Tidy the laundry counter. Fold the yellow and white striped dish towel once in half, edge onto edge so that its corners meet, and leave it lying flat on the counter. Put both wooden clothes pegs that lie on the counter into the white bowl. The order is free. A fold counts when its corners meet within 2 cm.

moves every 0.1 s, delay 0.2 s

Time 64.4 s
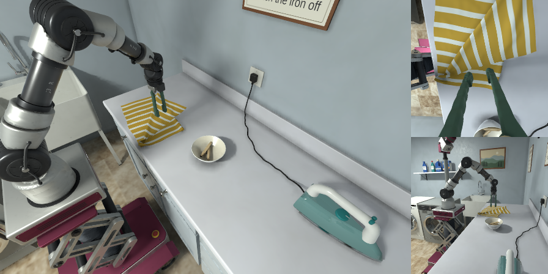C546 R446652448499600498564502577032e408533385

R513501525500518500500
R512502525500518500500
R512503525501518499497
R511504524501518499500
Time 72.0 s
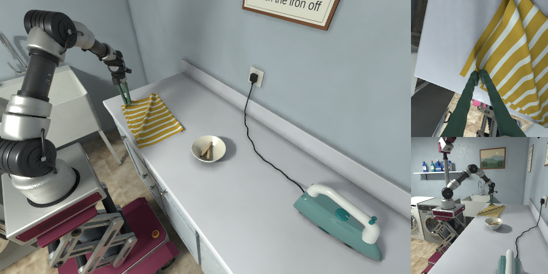C546 R386668489500600500597500476002e373546419

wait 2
R498499499
hold
R498499498
hold
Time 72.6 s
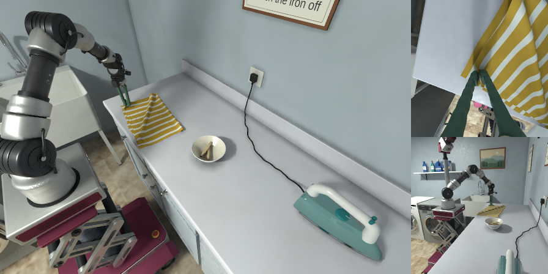C546 R385670489500600500597500475002e372548420

hold
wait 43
R494499500
R490499501
R488500501
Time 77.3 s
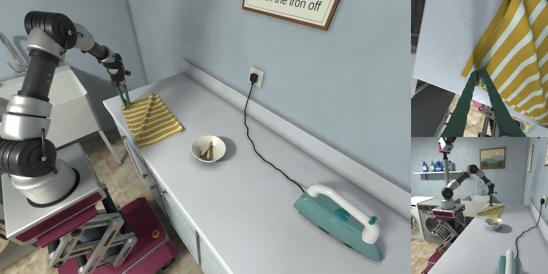C546 R385670489500600500597500475002e372547420

R489501501
R493500500
hold
hold
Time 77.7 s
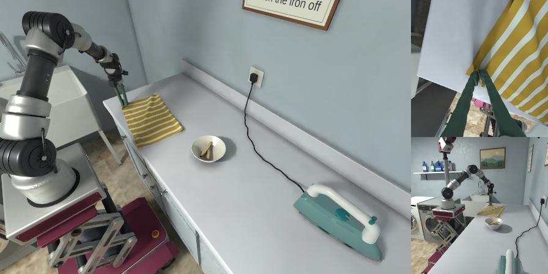C546 R381670490500600500597500475002e370548421

hold
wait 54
R499501500
R500502500500500500518
hold
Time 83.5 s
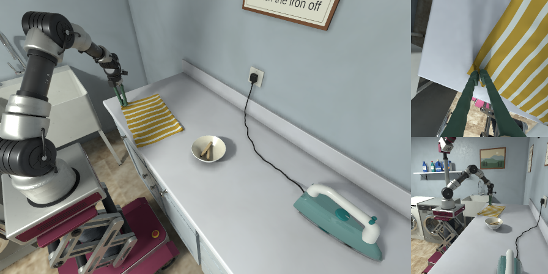C546 R380670490500600500597500475002e370548421

hold
hold
R499499499500500500535
R501499498
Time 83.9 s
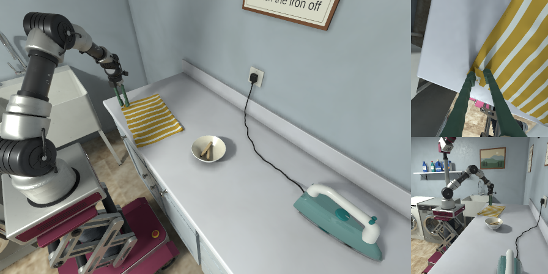C546 R381671490500600500597500475020e370548421

R504499497500500500535
R505498498500500501500
R504499498501500502500
R502499498501500502500
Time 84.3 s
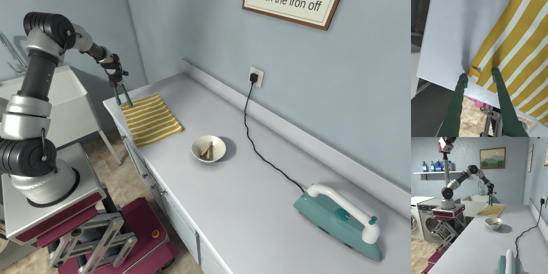C546 R382671490500600500597500476069e371548421

R500499498
hold
hold
hold
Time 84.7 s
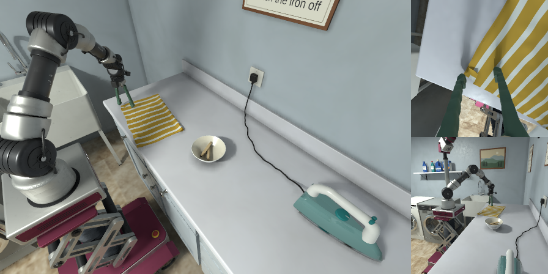C546 R383671490497600501597503476069e373548420

hold
R499501499
R499503499
R499504499
R499505499
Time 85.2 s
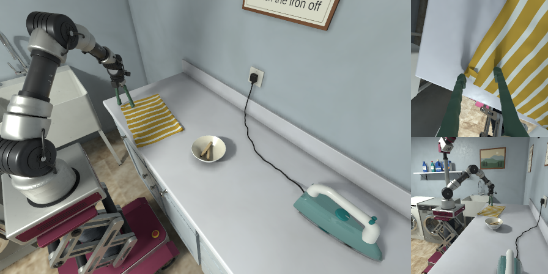C546 R383671490497600501597503476069e373548420

R499505499
R499505499
R499499498
R499499499
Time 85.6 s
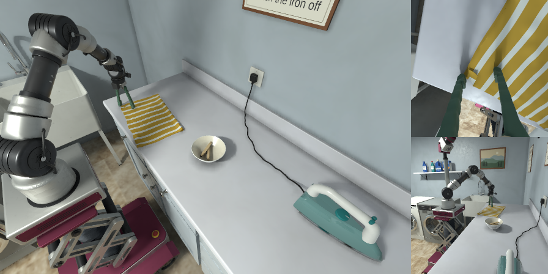C546 R383673490497600501597503476069e374549421

hold
hold
hold
hold
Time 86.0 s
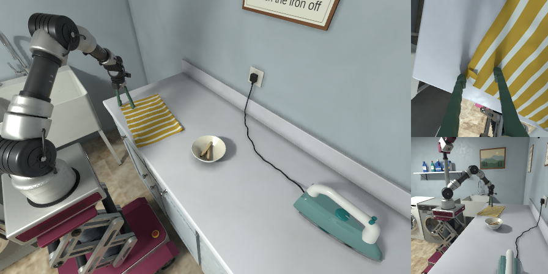C546 R383673490497600501597503476069e373549421

R499498499
R498497499
R492497501
R485498503
R480499504
